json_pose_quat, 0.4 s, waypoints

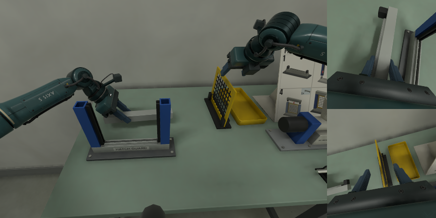R 609 -279 217, 62 0 -79, -1 -100 -1, 66. L 576 109 62, 5 -58 -81, -100 -6 -1, 38. Base. Camera 114 -5 478, 76 -4 -64, -6 -100 0
{"right": {"position": [0.609, -0.279, 0.217], "rotation": [0.003, -0.945, 0.005, -0.327], "gripper": 0.066}, "left": {"position": [0.576, 0.109, 0.062], "rotation": [0.206, 0.693, -0.652, 0.228], "gripper": 0.038}, "base": [0.000, 0.000, 0.000]}

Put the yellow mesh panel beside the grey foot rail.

{"right": {"position": [0.646, -0.274, 0.166], "rotation": [0.004, -0.946, -0.002, -0.325], "gripper": 0.035}, "left": {"position": [0.576, 0.109, 0.063], "rotation": [0.208, 0.692, -0.652, 0.230], "gripper": 0.028}}
